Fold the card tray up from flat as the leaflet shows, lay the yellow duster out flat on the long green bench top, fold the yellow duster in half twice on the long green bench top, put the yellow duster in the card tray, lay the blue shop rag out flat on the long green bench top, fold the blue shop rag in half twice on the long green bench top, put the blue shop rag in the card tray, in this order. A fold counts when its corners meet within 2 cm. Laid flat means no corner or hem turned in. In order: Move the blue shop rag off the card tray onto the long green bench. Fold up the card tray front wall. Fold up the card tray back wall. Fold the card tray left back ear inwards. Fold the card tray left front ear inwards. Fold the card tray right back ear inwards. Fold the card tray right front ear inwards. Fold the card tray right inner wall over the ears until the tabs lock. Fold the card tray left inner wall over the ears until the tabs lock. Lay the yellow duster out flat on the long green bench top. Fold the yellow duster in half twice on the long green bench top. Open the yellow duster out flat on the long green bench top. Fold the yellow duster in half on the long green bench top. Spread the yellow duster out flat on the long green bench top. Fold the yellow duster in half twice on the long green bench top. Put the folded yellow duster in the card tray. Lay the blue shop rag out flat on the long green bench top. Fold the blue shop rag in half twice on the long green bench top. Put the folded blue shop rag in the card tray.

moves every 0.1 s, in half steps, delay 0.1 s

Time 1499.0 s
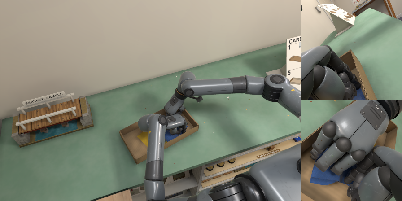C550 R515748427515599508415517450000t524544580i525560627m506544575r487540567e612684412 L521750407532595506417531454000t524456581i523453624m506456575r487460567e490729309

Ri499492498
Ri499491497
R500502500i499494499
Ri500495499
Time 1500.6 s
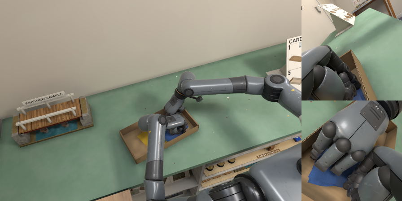C550 R515748427515598508415517450000t523544581i523547624m506544575r487540567e611684412 L521750407532595506417531454000t524456581i523453624m506456575r487460567e490729309

R487492499
R486500498
R486508496
R493512497
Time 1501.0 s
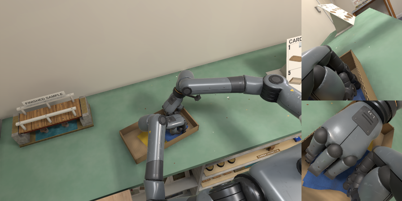C550 R512746426515599508415517450000t523544581i523547624m506544575r487540567e609684411 L521750407532595506417531454000t524456581i523453624m506456575r487460567e490729309

R498514499
R500512500
R500508500
R500504500
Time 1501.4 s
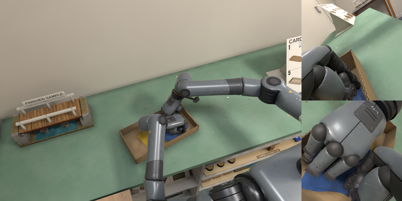C550 R511748426515598508415517450000t523544581i523547624m506544575r487540567e608685410 L521750407532595506417531454000t524456581i523453624m506456575r487460567e490729309

hold
hold
hold
R500504500 Li500501499
R500508500
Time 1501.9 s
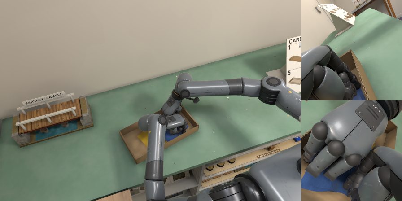C550 R511749426515598508415517450000t523544581i523547624m506544575r487540567e608685410 L521750407532595506417531454000t524456581i523453624m506456575r487460567e490729309

R500508500 Li500500499
Li500498501
Li500502499
Ri500502501 Li500499501
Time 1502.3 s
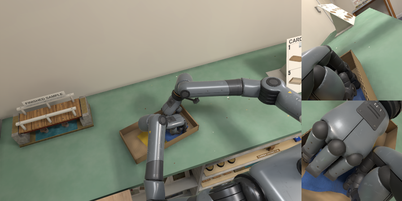C550 R511750426515599508415517450000t523543581i523547624m506544575r487540567e607686410 L521750407532595506417531454000t524456581i524453623m506456575r487460567e490729309

Li500502499
R501504503
R505504504 Li500504498
R508504506i500501500
R510504506
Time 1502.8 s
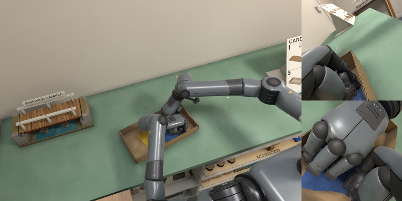C550 R512749426515599508415517450000t523544581i524548624m506544575r487540567e608686410 L521750407532595506417531454000t524456581i523454623m506456575r487460567e490729309

R510504506 Li500504498
R510502506 Li500505498
R510502506i500502501 Li500506498
R510504506 Li500506497
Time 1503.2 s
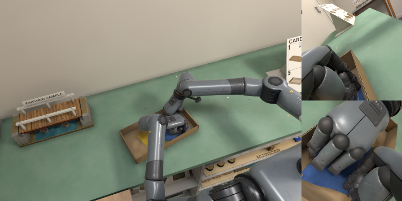C550 R514749427515599508415517450000t523544581i523547624m506544575r487540567e610686411 L521750407532595506417531454000t524456581i523456622m506456575r487460567e490729309

R508502506 Li499508496
R507504505i500500499
Li500504498
hold
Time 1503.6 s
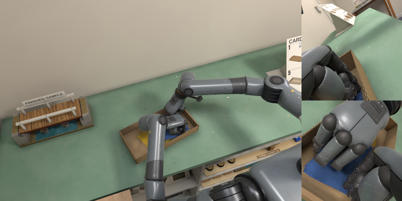C550 R515749428515599508415517450000t524544580i524548624m506544575r487540567e611686412 L521750407532595506417531454000t524456581i523461620m506456575r487460567e490729309

Ri500501500 Li500503498
hold
Li500502499
hold
Ri500502501
L504502502
L507502503i500501500
R502502501i500501500 L511500505
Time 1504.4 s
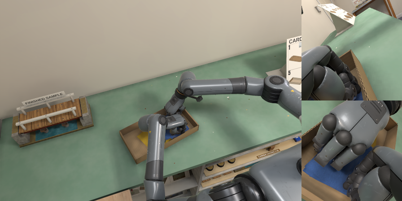C550 R515749428515599508415517450000t523544581i524548624m506544575r487540567e611686412 L521750407532595506417530454000t523457581i523462619m506456575r487460567e490729309

L510502506i500499500
Ri500500499 L510502506
Ri500501500 L509502504
L509500504i500499501
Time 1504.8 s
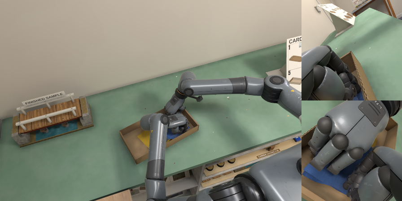C550 R515750428515599508415517450000t523544581i523547624m506544575r487540567e612686412 L523750408532595506417530454000t524456581i523462619m506456575r487460567e491729310

L509500504
Ri500502500 L511502505
L511502505
L509502504
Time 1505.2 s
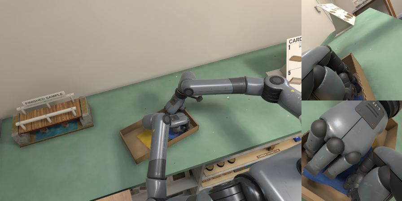C550 R515750428515598508415517450000t523543581i523547624m506544575r487540567e612686412 L525750408532595506417530454000t523457581i523461620m506456575r487460567e491730310

Ri500502501 L509502504
hold
Ri500502500 Li500499500
Ri500501500
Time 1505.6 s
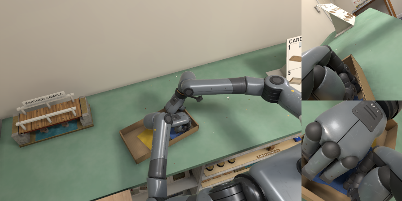C550 R515749428515599508415517450000t523544581i524548624m506544575r487540567e612686412 L526750409532595506417530454000t523457581i523461620m506456575r487460567e491730311

hold
Ri500502500
hold
L500500500
Ri500503500 L500496500i500501500
L500490500
Ri500504501 L496482498i500497502
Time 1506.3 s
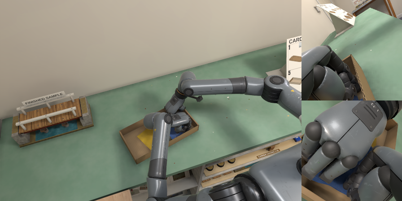C550 R515750428515599508415517450000t523544581i524547624m506544575r487540567e612686412 L527750409532595506417531454000t524456581i523460620m506456575r487460567e491730311

L492480494i500494503
L486486492501500498500i500494503
Ri500504501 L480494490
L478500486501500498500
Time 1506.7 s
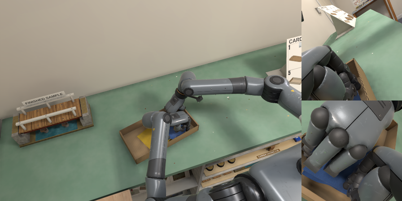C550 R515749428515599508415517450000t523544581i524548624m506544575r487540567e612686412 L525747408532595506417531454000t524456581i523454623m506456575r487460567e490729310

Ri500505501 L478500486500500496500
L479500489
L480500490
L486502492501502498500
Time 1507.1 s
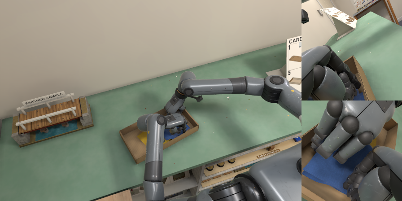C550 R515749428515598508415517450000t523544581i524548624m506544575r487540567e612686412 L520746405534594506418533454000t524456581i524452624m506456575r487460567e490729308

Ri500505501 L490502494
Ri500506501
hold
hold
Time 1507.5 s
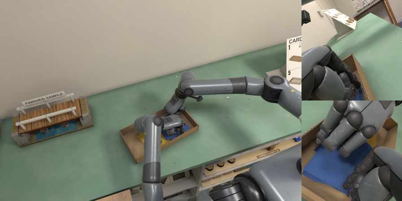C550 R515749428515598508415517450000t523544581i524548624m506544575r487540567e612686412 L518747404535593506418534455000t524456581i524452624m506456575r487460567e490728307

L500506500
L500512500
Ri501506501 L499516502
L499514502
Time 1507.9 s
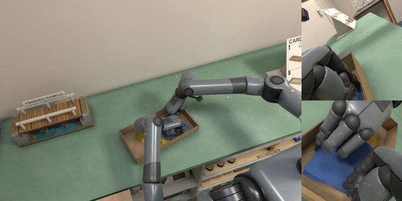C550 R516749428515598508415517450000t523544581i524548624m506544575r487540567e612686412 L518748404535593506418534455000t524456581i524452624m506456575r487460567e490729306

L499508502
Ri501507501
R498500499
hold
R500502500
R500502500
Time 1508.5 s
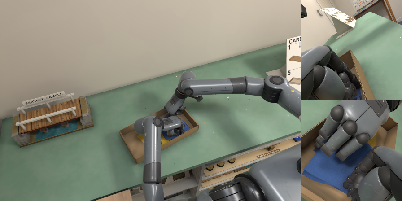C550 R515749428515598508415517450000t524544581i524549625m506544575r487540567e611686412 L518750404535593506418534455000t524456581i524452624m506456575r487460567e490729307

hold
L500502500
L500504500
L500506500
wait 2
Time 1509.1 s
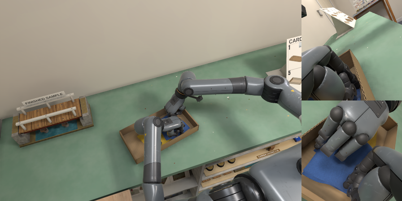C550 R515749428515598508415517450000t524544580i524550625m506544575r487540567e611686412 L518750404535593506418534455000t524456581i524452624m506456575r487460567e490729306

hold
L504502502
L507502505
L508502506i500501500
Ri500505501 L508502506
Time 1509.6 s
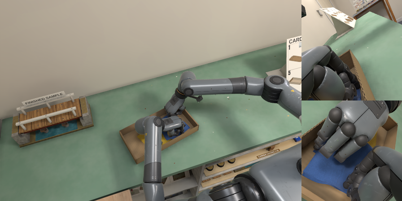C550 R515749428515598508415517450000t524544580i524549625m506544575r487540567e611686412 L519750405535593506417534455000t524456581i523453624m506456575r487460567e490729307

L508502506
L508502506
L508502506i500499500
L507500503
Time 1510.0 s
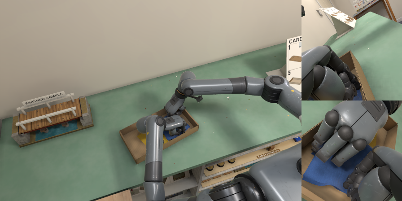C550 R515749428515598508415517450000t524544580i524549624m506544575r487540567e611686412 L520750406535593506418534455000t524456581i523455623m506456575r487460567e491730308

L506500502i500501500
Li500498501
hold
Li500499500
hold
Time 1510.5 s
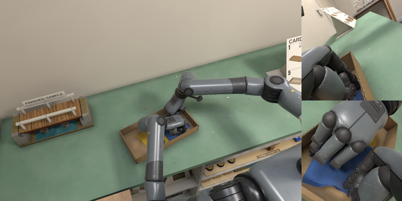C550 R515749428515598508415517450000t524544580i524549624m506544575r487540567e611686412 L521750406535593506418534455000t524456581i523454623m506456575r487460567e491730308

Li500499501
R500500500
R500488500 L500496500
R499472502 L500490500
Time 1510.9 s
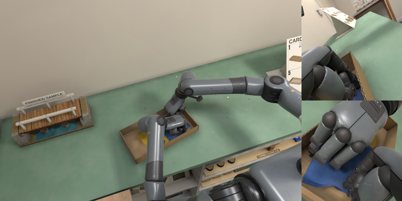C550 R515749428515598508415517450000t524544580i524549624m506544575r487540567e611686412 L521750406535593506418534455000t524456581i523453624m506456575r487460567e491730308

R499454508i500501500 L500482500
R500444515i500499500 L499478502
R498444525i500498500 L500478506503498499500
R497448533 L502482512503498497500
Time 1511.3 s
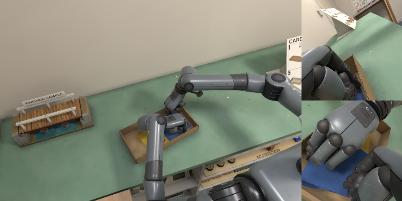C550 R515741430515599508415517450000t524544580i524549624m506544575r487540567e612682413 L521747406535593506417534455000t524456581i524453624m506456575r487460567e490729309

R497452538i500498499 L504488517504498495500
R500456541 L502492520504498495500
R504464543 L504496521505498498500
R505470541i500501500 L506500522
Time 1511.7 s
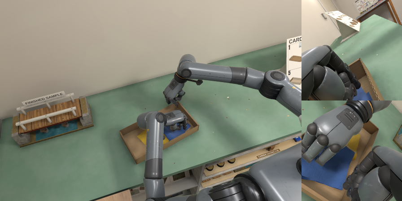C550 R515730438515599508415517450000t523544581i523547624m506544575r487540567e607677411 L522744410537592509419537454000t524456581i524453624m506456575r487460567e491729311

R502476531 L506502522503500499500
R502482522 L504502521503498499500
R502490512 L504502521504498500500
L506502522
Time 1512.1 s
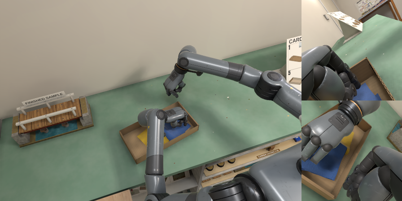C550 R516725445515599508415517450000t523543581i523547624m506544575r487540567e602674407 L523744414538592512420539455000t524456581i524453624m506456575r487460567e492730315

L506506518
L505510513
L503510508503500499500
L503508503
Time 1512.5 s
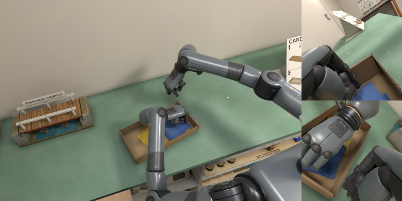C550 R516724446515599508415517450000t523543581i523547624m506544575r487540567e601674407 L524746418538592513420540455000t524456581i524453624m506456575r487460567e493730318

hold
L500502500
hold
hold
L503506499
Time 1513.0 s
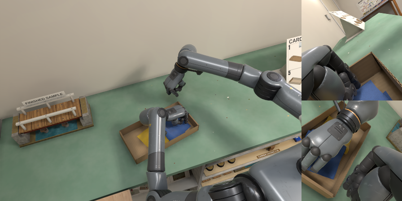C550 R516724445515598508415517450000t523543581i523547624m506544575r487540567e601674407 L524747419539591514420541455000t524456581i524453624m506456575r487460567e493730318

L504510500
L504512500
L503510499
hold
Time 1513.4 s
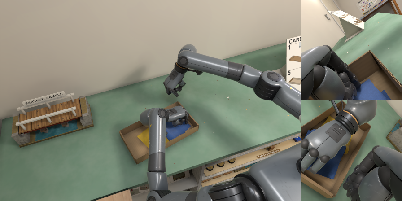C550 R516724445515598508415517450000t523543581i523547624m506544575r487540567e601674407 L525749419539591514420541455000t524456581i524453624m506456575r487460567e494731318

hold
L500500500
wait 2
L500502500
L500504500
L500504500
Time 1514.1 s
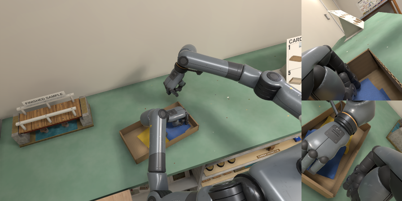C550 R516724445515598508415517450000t523543581i523547624m506544575r487540567e601674407 L525750419539591514420541455000t524456581i524453624m506456575r487460567e494731317

L501504498
Li500501500
hold
L497502497
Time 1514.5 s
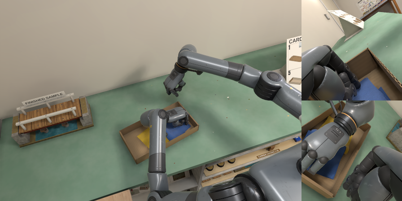C550 R516724445515598508415517450000t523543581i523547624m506544575r487540567e601674407 L525750419539591514420541456000t524456581i524453624m506456575r487460567e494731317

L496502494
L495502491
L495502491
L495502491
